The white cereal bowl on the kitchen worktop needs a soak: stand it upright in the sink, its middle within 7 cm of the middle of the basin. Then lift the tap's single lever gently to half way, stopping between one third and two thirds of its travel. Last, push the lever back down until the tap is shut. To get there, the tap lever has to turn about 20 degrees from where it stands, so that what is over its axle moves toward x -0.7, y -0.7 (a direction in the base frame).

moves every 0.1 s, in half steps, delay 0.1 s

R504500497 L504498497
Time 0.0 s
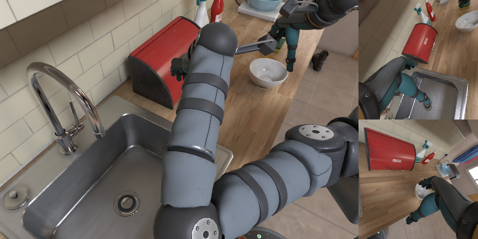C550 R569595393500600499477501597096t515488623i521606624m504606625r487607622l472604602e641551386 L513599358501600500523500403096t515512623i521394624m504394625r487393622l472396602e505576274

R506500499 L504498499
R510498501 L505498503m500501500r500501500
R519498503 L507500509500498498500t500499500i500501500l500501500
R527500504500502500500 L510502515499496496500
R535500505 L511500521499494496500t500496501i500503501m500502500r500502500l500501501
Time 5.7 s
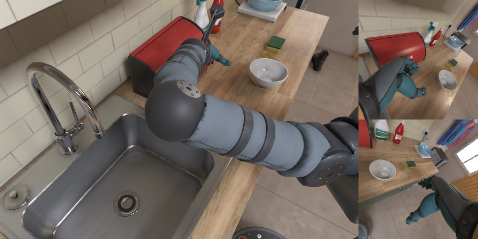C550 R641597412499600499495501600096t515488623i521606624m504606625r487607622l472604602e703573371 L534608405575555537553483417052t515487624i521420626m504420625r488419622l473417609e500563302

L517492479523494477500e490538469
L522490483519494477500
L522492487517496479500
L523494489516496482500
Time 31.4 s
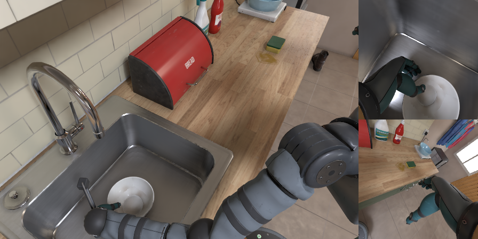C550 R641596412499600499495501600096t515488623i521606624m504606625r487607622l472604602e703573371 L451698329536572559580444520035t515478624i521428625m504428625r488427621l472425609e518637288

L498486498
L498482498
L497478496
L497474496
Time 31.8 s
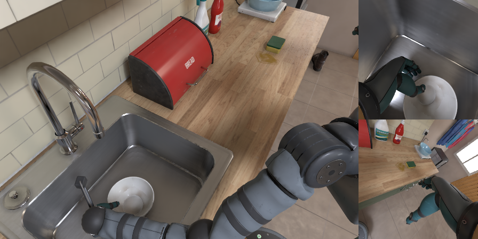C550 R641596412499600499495501600096t515488623i521606624m504606625r487607622l472604602e703573371 L450695328535572559580444520035t515478624i521428625m504428625r488427621l472425609e517636287

L495470497
L492466499
L490462503
L489462510500498500500
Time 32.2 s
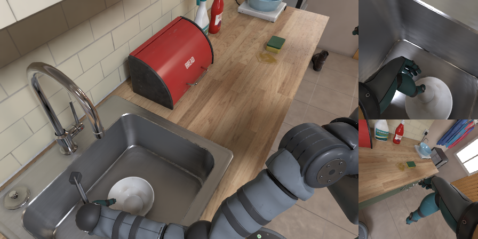C550 R641596412499600499495501600096t515488623i521606624m504606625r487607622l472604602e703573371 L448688328535572559580444520035t515478624i521428625m504428625r488427621l472425609e515634286

L485464524500496502500
L484468541501496506500
L491480552501492508500
L498490555502488512500
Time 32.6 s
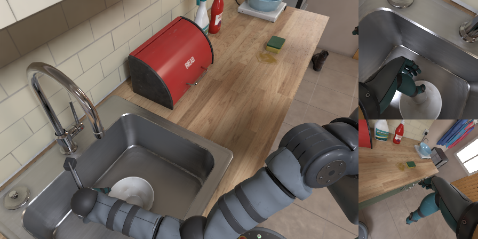C550 R640596412499600499495501600096t515488623i521606624m504606625r487607622l472604602e703573371 L445682337530573561581447524035t515478624i521428625m504428625r488427621l472425609e513633289

L504496556502486514500
L508498559502484516500
L514496557503482518500
L519494552504482518500
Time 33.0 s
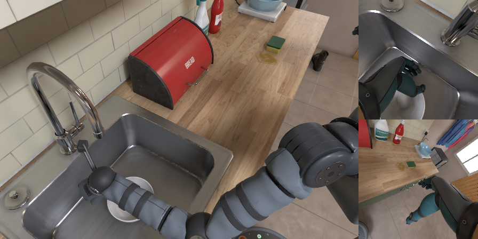C550 R641596412499600499495501600096t515488623i521606624m504606625r487607622l472604602e703573371 L445681350514575564584456533035t515478624i521428625m504428625r488427621l472425609e518639292

L527490551504484518500
L531484550503482518500
L533478546503482518500
L530474540503482518500
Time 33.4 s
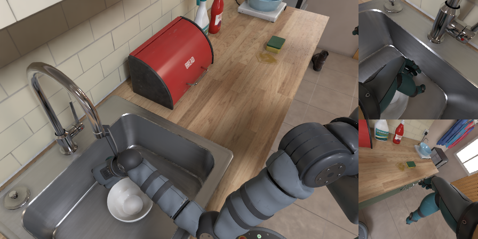C550 R641596412499600499495501600096t515488623i521606624m504606625r487607622l472604602e703573371 L451678361495575566584467544035t515478624i521428625m504428625r488427621l472425609e525646296

L520468529502482516500
L509464519504484516500
L504454514504484516500e504506516
L501448510502484516500
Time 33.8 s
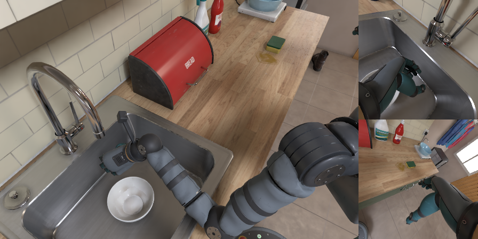C550 R641597413499600499495501600096t515488623i521606624m504606625r487607622l472604602e703573371 L453670367477571566581476554035t515478624i521428625m504428625r488427621l472425609e528649300

L501440510502486516500
L501436508502486514500
L501434506502486514500
L501436506502486514500e487494524
